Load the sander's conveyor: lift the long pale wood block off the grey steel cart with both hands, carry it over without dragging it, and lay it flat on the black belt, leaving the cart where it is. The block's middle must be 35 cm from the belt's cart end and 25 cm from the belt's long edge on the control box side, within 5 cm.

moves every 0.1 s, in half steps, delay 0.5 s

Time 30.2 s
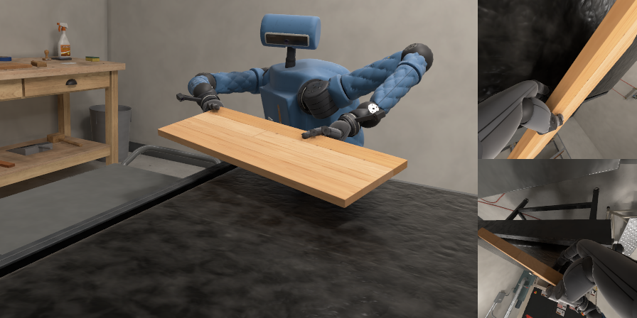C515 R494569620524467409528592474025t517520624i525561625m506563625r486562621e475561748 L551567561413473458519404522019t518453621i527416624m506419624r485426621e639517641

R555512488492504484500 L570496453499502498500t501481490r500503499e480504467
R533510504495504485500 L567496454501500497500e481508464
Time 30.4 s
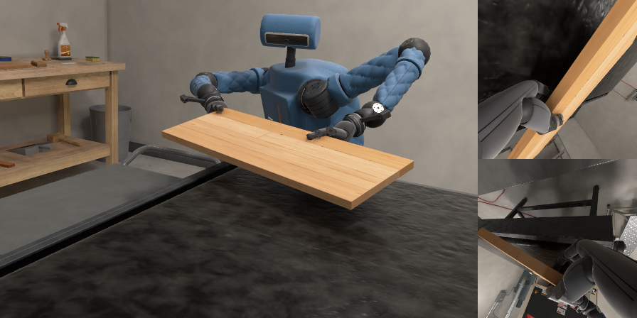C515 R500569616523467409529592474026t517520624i525561625m506563625r486562621e477559744 L557567558413475458518404522019t518453621i527416624m506419624r485426621e637514641

R519508512498502488500e502510499 L556494460503500497500e484512465
R517506513502502489500e502512499 L546494467502500499500r500504499e489516468
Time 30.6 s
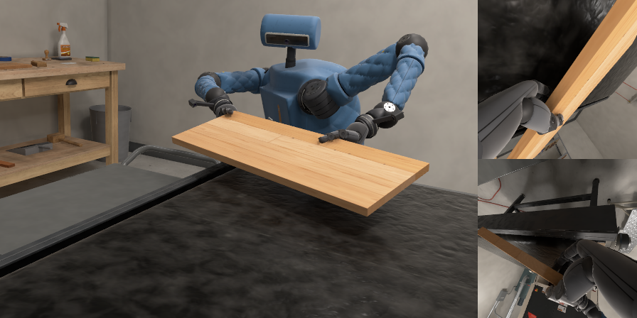C515 R508571612521465409534590473027t517520624i525562625m506564626r486562621e481559739 L564568552411478459515403519019t518453621i527416624m506419624r485426621e633511640

R513506513511502488500t500505499i500496499m500497500e502514499 L535494478500500500500
R510502509509502490500e502512499 L524490483499500503500
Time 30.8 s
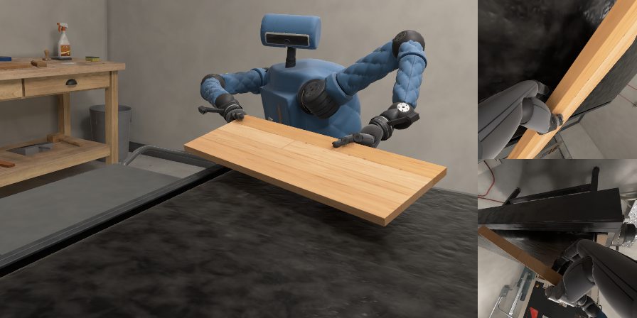C515 R515573609518462409538588471025t517521624i525562625m506564626r486562621e484560736 L572569547410483460511402517019t518453621i527416624m506419624r485426621e630509636

Rt500503499i500498500m500497500e503510497 L513486494t504477487i498521498m500516497
R504498507501500497500t500502500i500498500m500498500
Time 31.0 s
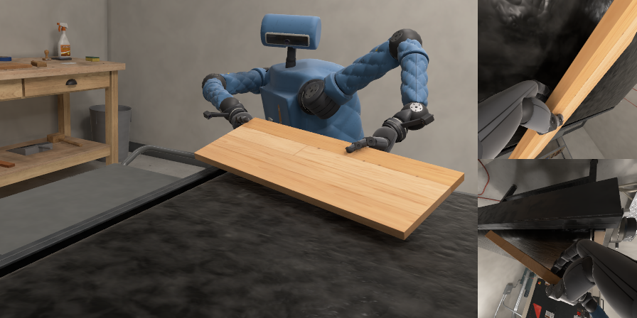C515 R517574610515461409542585470016t518526623i525558624m506559624r486561620e484560736 L578570542409488460507401513020t518453621i527415624m506419624r485426621e626508633

Rt499502501i500499501m500497501r500496501
Ri500498501m500496501
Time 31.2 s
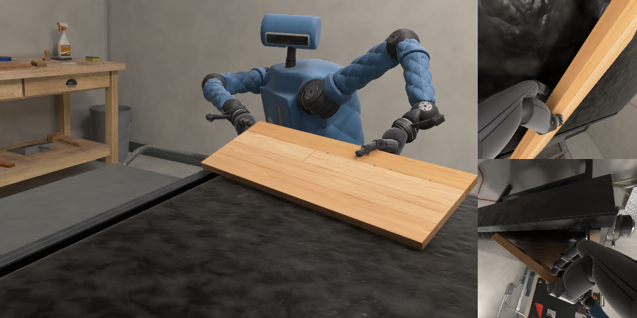C515 R518575610513463408546584473012t518529623i524556624m506558624r486561620e484560736 L582571539409492459504401511020t517453621i527415624m506419625r485426621e624509630

Rt499503501i500498501r500495500
Rt500504500r501494500
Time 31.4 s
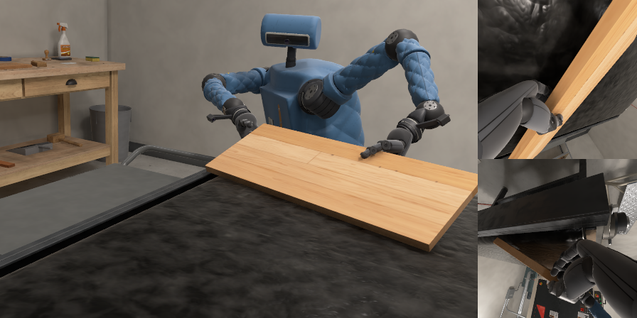C515 R518576611512465407547584474008t518531622i524554623m506556624r486561620e484560736 L584571538409492460504401510019t517453621i527415624m506418625r485425621e624509629

R504494507t500505500 L501486502
Rt500505500
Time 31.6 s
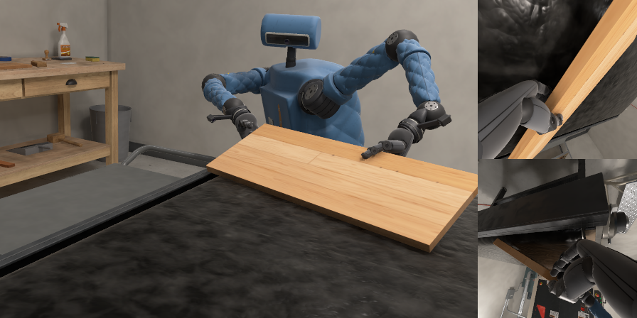C515 R518576611511465407548584474006t517532623i524553624m506554624r486560621e484560736 L584571538409492460504401511019t518452620i527415624m506418625r485425621e624509629

R503494508t500505500 L501486504
Rt500505500
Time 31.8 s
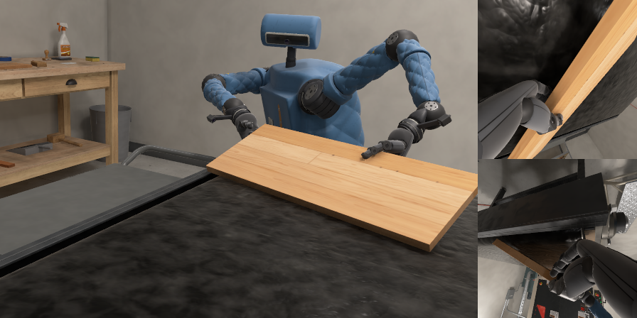C515 R518576611511465407548584474003t517533623i524552625m506552625r487557621e484560736 L584571538409492459504401511019t518452620i527415624m506418625r485425621e624509629

Rt501503499i500497499m500499499
Rt501506498i500495498m500498499
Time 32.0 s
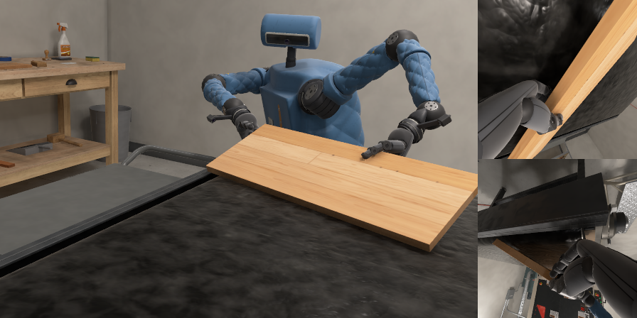C515 R518576611511465407548584474000t517536623i524552625m506551625r487553621e484560736 L584571537409492459504401511020t518452620i527415624m506418625r485425621e624509629

hold
Rt501506498
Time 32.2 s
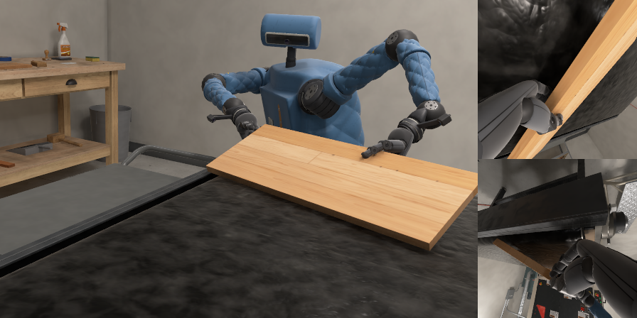C515 R518576611511465407548584474000t517539624i524552625m506551625r487552621e484560736 L584570537409492460504401511019t518452620i527415624m506418625r485425621e624509629

R503492514t500501500i500501501m500504501r500504501 L504496505501500497500t501489495i499511500m500509499r500502500
R498488526t500479503i502523504m500521504r498521504 L504498507506502492500t501500500i500501500m500501500r500501500e470488485
R493482541t499455501i504542502m500542504r496544502 L506498511509502489500t500501500i500499500m500499500r500499500e456480483
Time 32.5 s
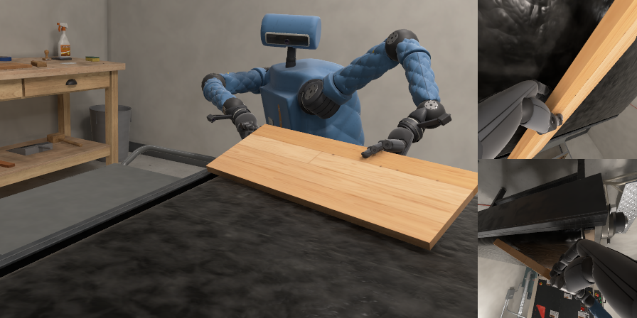C515 R518576611511465407548584474000t517540623i524551625m506551624r487552621e484560736 L584570538409492459504401511020t518452620i527415624m506418625r485425621e624509629

R490476552t501453498i504544498m500548499r496544499 L506500513508502487500t500503501m500499500r500499500e457482485
R487472561t501467495r497529496e479430539 L509502514508502487500t499504500i500501500m500500499r500501500
R487470568i502517496m500517496r499514496e474450547 L512502515509502484500t500504500i500501500m500501499r500502499
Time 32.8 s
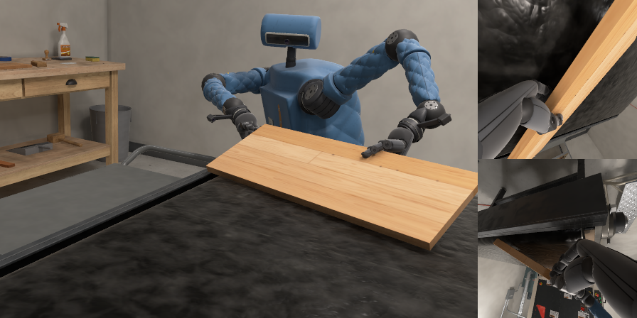C515 R518576611511465407548584474000t517541623i524551625m506551624r487552621e484558737 L584571538409493459504401510019t518452620i527415624m506418625r485425621e623508629

R485470568r499506498e471468552 L513504519511502482500t499517502i500497500m500496499r500498499e451482487
R486470564m500502499e469482553 L516506522511502482500t499530503i501491500m500491499r499493499e446484485
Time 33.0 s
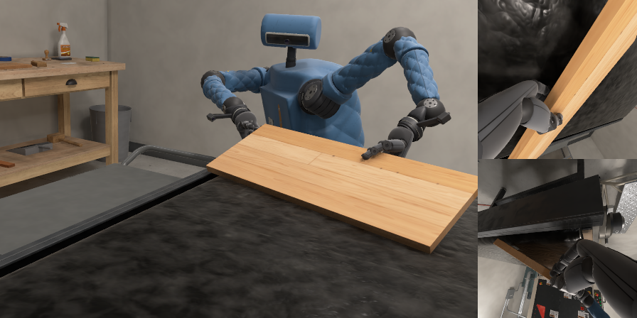C515 R517574614511465407548584474019t516529626i525564628m506564628r486566625e482552739 L584571538408499460498400507021t518452620i527412624m506416625r485423621e618506628

R488472557e473490550 L515508520511502483500t499536502i501487499m500485499r499489499
R490476550e477494544 L512510515511502483500t500532501i501490498m500483499r499486499
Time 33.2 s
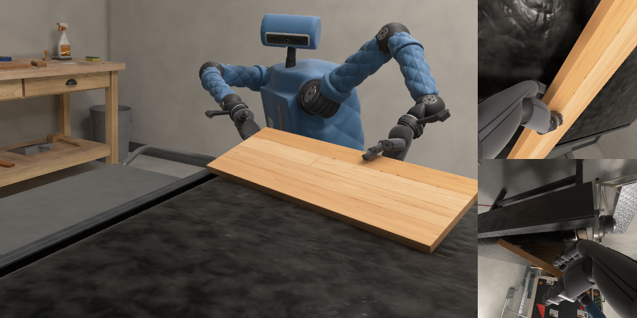C515 R516572620511465407548584474083t517497625i528595627m506597628r483598624e480542744 L585572539408505461493400504027t518453621i528409624m506412625r484418621e614504627

R491480541e481498536 L508506512509502484500t500523500m500491500r498481499e456494483
R492486532e486504528 L508502512507502485500t500520498i499505502m500498500r499490500e451494485
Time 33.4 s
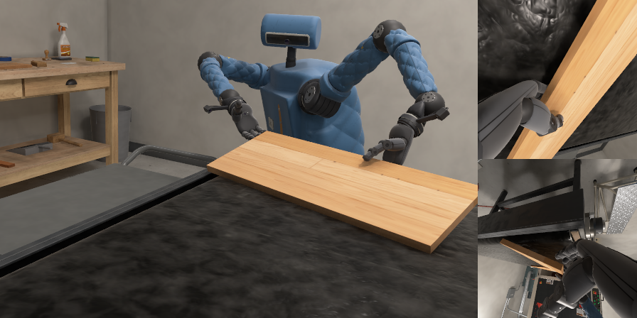C515 R514569627511465407548584474096t517488622i529604624m506606625r482605621e477537750 L586574541408513462486401500032t518456621i528407624m506410625r484414621e609501626

R494488521e489506518 L508498512506502485500i499513505r500497501e458496489
R498490513e492508509 L509496514506502487500i498516506r500502501e465498491
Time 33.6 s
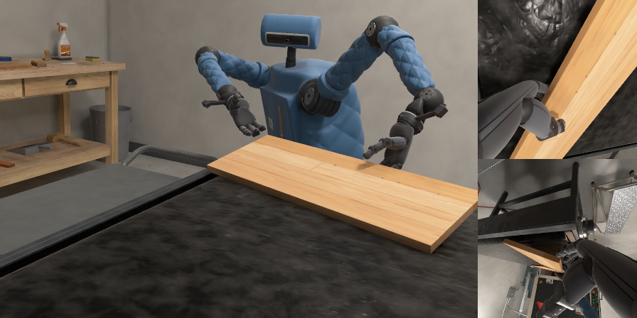C515 R512566634511465407548584474096t517487622i529606623m506607625r482606621e474534755 L588575543409520463480402496059t517476623i529397623m506404624r483408620e605500625

R501494508 L512496515505502490500i498518506m500503501e470498491
L513494514502502493500i498520507m500503501r500501500e474500492
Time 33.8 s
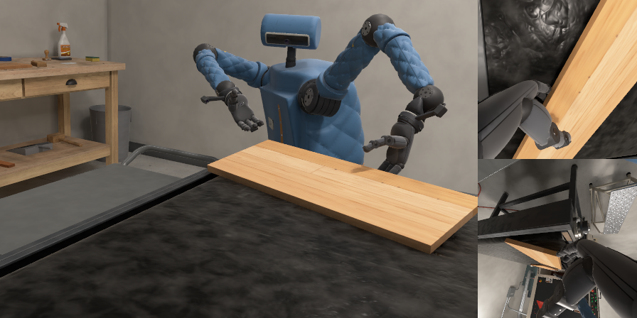C515 R510564639511465407548584474096t517487622i529606623m506607625r482606621e472533760 L589577544410527465474404492091t517497624i530386619m506392624r483399620e601499624

R501496504 L513494513502502495500i498521506
L511502513
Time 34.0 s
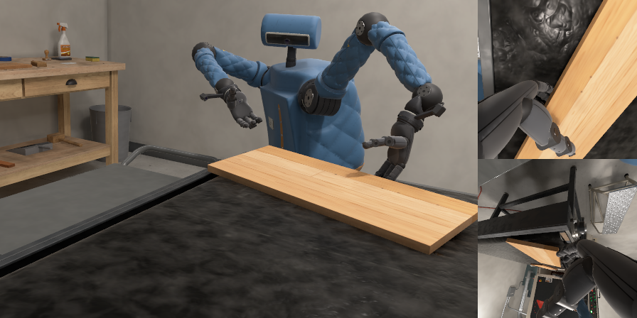C515 R509563641511465407548584474096t517487622i529606623m506607625r482606621e471533762 L590578545412533466469405490096t517509623i530385619m506391624r482391620e597499623

L513502514501500497500i499505501m500499500
L517500518i501489498e493498498
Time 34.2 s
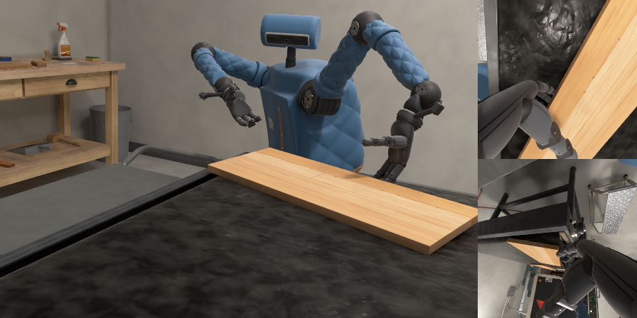C515 R509562642511465407548584474096t517487622i529606623m506607625r482606621e470533763 L590578547413537467465407487096t516512622i530387620m506391624r482392621e594498623

L517498518i501486497e488500496
L514498516i501489497e490502495
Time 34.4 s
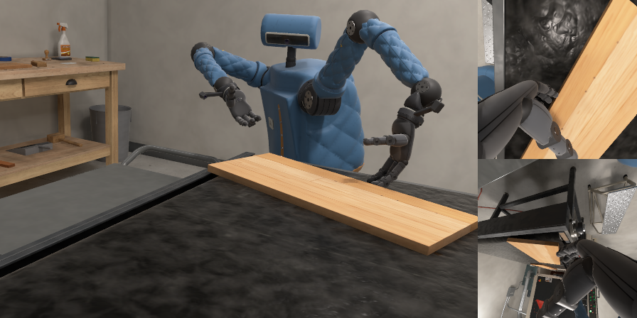C515 R509562643511465407548584474096t517487622i529606623m506607625r482606621e470533763 L592577548414539468463408487096t516513622i528401625m506393625r482393621e592498622

L516496516i501495498e490502497
L518492517e491500499
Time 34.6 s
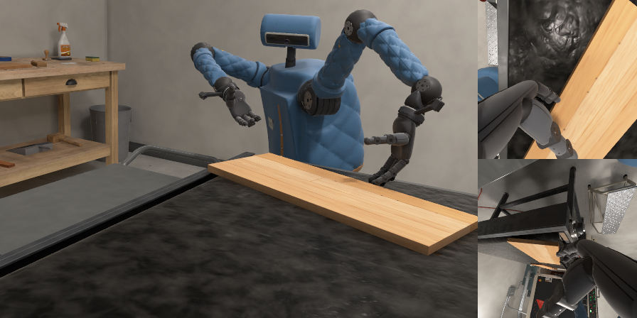C515 R509563642511465407548584474096t517487622i529606623m506607625r482606621e470533763 L593578549414540469462408486095t516512622i528409627m506394625r482393621e592498623

L524478521499500503500e492498501
L533460523494500506500e490496501
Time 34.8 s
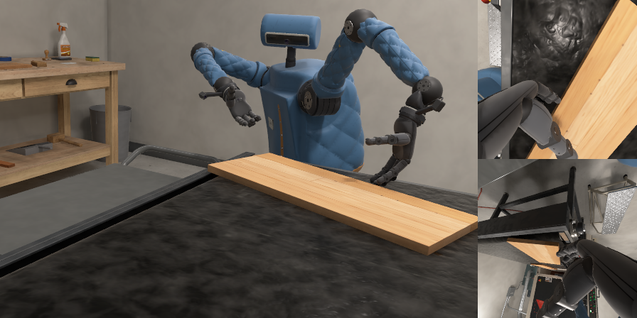C515 R509562642511465407548584474096t517487622i529606623m506607625r482606621e470533763 L594578551414541468461409486096t516513622i528402626m506393625r482393621e591497623

L545444521489500510500e493500498
L553430518486500513500e500506494
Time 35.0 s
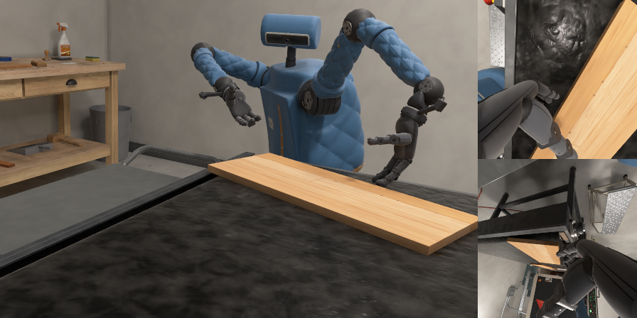C515 R509562642511465407548584474096t517487622i529606623m506607625r482606621e470533763 L596578552414541469462409486096t516513622i529396624m506393625r482393621e590497623

L551428512486500515500e504510488
L542438507487502513500e509512489
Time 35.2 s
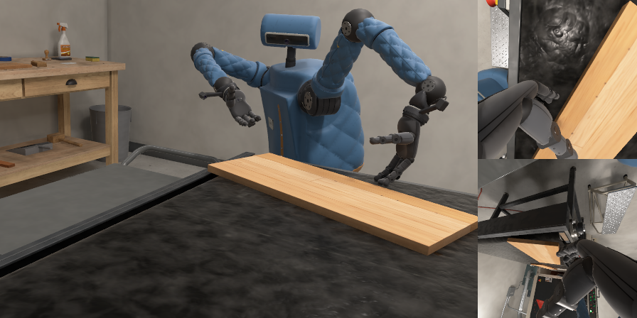C515 R509562642511465407548584474096t517487622i529606623m506607625r482606621e470533763 L598577554414541468462409486096t516513622i529398625m506393625r482393621e589497623

L528458503492502509500e513508494
L513480502
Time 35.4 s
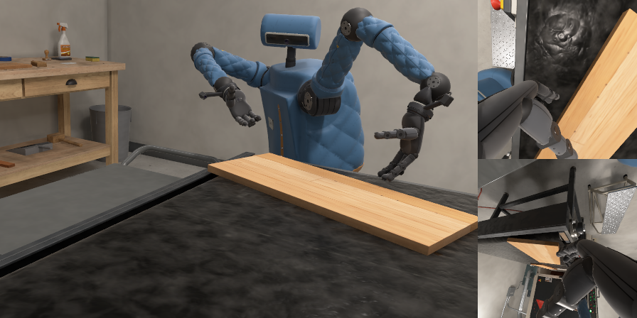C515 R509562642511465407548584474096t517487622i529606623m506607625r482606621e470533763 L602572556413537467465407489096t516513622i529398625m506393625r482393621e588496623

L505492502
hold
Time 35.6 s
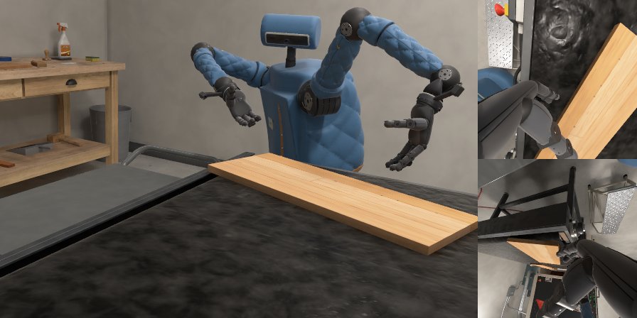C515 R509562642511465407548584474096t517487622i529606623m506607625r482606621e470533763 L608564558412531465469405494096t516513622i529398625m506393625r482393621e589497622

hold
hold
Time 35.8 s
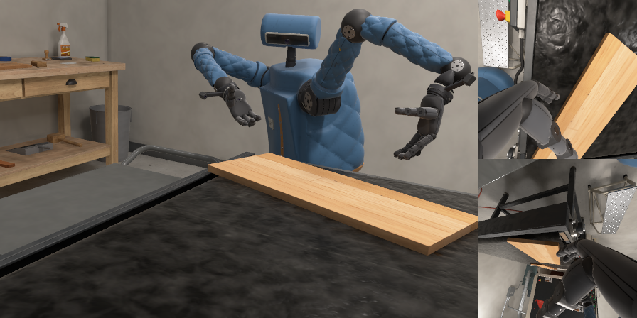C515 R509562642511465407548584474096t517487622i529606623m506607625r482606621e470533763 L612558558410526465473404498096t516513622i529398625m506393625r482393621e590498622

hold
R501498502 L501500502
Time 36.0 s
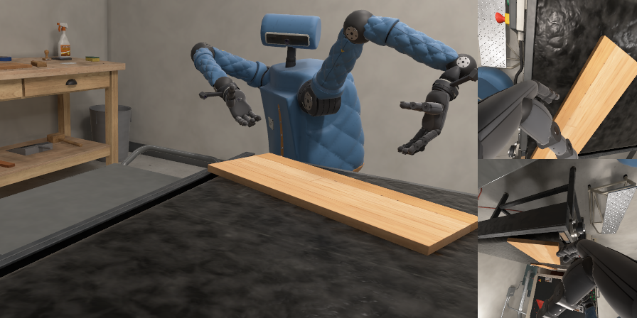C515 R509562642511465407548584474096t517487622i529606623m506607625r482606621e470533763 L612557558410525465474403498096t516513622i529398625m506393625r482393621e591498622

R500498500
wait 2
R503498503
hold
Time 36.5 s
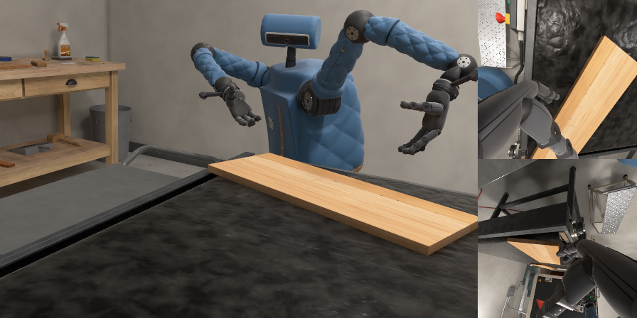C515 R509562642511465407548584474096t517487622i529606623m506607625r482606621e470533763 L612557558410525465474403498096t516513622i529398625m506393625r482393621e591498622

hold
hold
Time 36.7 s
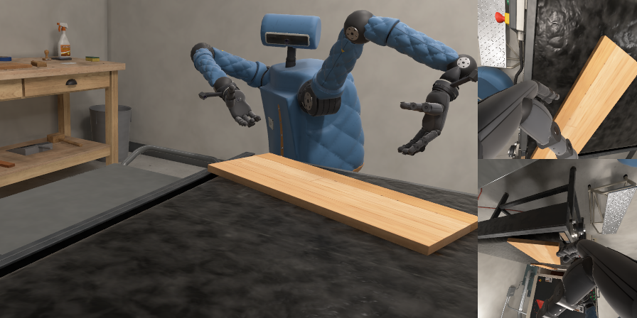C515 R509563642511465407548584474096t517487622i529606623m506607625r482606621e470534763 L612557558410524465474403498096t516513622i529398625m506393625r482393621e591498622

hold
hold
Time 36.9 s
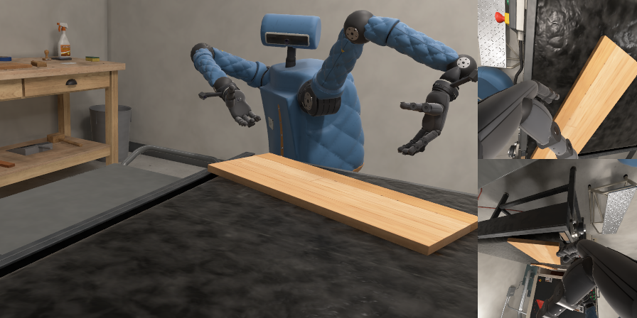C515 R509563642511465407548584474096t517487622i529606623m506607625r482606621e470534763 L612557558410525465474403498096t516513622i529398625m506393625r482393621e591498622

hold
hold
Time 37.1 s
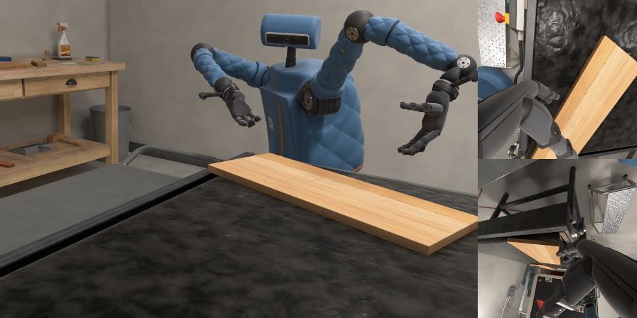C515 R509563642511465407548584474096t517487622i529606623m506607625r482606621e470534763 L612557558410525465474403498096t516513622i529398625m506393625r482393621e591498622

hold
hold
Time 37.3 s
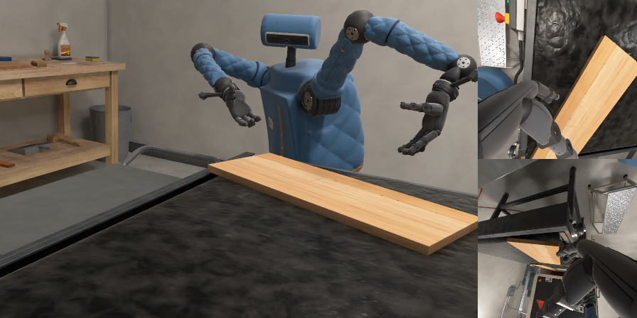C515 R509563642511465407548584474096t517487622i529606623m506607625r482606621e470534763 L612557558410525465474403498096t516513622i529398625m506393625r482393621e591498622

hold
hold
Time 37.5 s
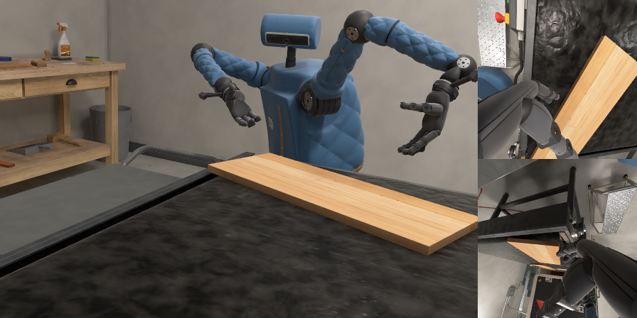C515 R509563642511465407548584474096t517487622i529606623m506607625r482606621e470534763 L612557558410525465474403498096t516513622i529398625m506393625r482393621e591498622

done
